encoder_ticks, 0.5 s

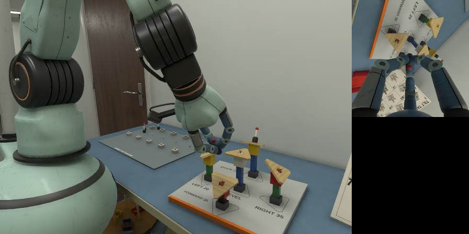R joints 76 15 136 63 43 -136, 220 -307 176, 56 6 -83, 82 10 56, 2, tips 0 -11 147, 7 4 146, -7 3 147. Torso joints 322. Base. Camera -153 -591 348, 66 72 -23, 73 -68 -4
2911,2213,3597,2765,2539,505,2,0,-11,147,7,4,146,-7,3,147,322,0,0,2048

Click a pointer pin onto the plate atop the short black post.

2933,2342,3602,2911,2510,293,0,0,-9,147,-1,1,142,1,1,142,322,0,0,2048
